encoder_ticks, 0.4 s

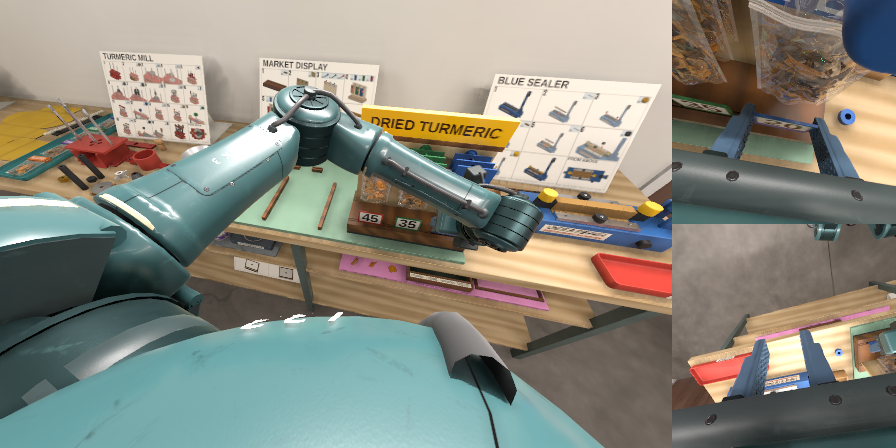R joints 130 70 -96 108 -66 115 32, 357 -346 332, 0 0 -100, -18 98 0, 34. L joints 91 -2 -105 90 52 -86 110, 507 -63 94, 64 13 -76, 20 -98 0, 59. Torso joints 353. Base. Head 25 49. Camera 100 33 478, 59 27 -76, 42 -91 0
3528,2847,950,3279,1296,3353,2411,34,3086,2026,850,3067,2635,1065,3297,59,353,0,0,2048,2331,2607

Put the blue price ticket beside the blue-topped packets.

3528,2848,950,3279,1296,3353,2411,34,3083,2025,848,3057,2631,1072,3292,49,353,0,0,2048,2332,2606
